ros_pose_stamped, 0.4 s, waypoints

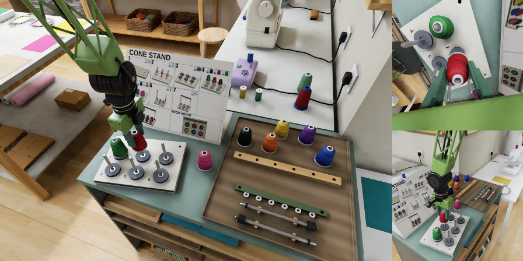R 785 163 117, 0 0 -100, 100 10 0, 45. Camera 435 -260 683, 60 34 -73, 44 -90 -6
pose: {position: {x: 0.7851, y: 0.1631, z: 0.1174}, orientation: {x: -0.672, y: -0.741, z: -0.002, w: 0.001}}
gripper: {position: 0.0447}

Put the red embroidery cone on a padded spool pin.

pose: {position: {x: 0.7856, y: 0.1634, z: 0.1066}, orientation: {x: -0.673, y: -0.740, z: 0.002, w: -0.001}}
gripper: {position: 0.0349}
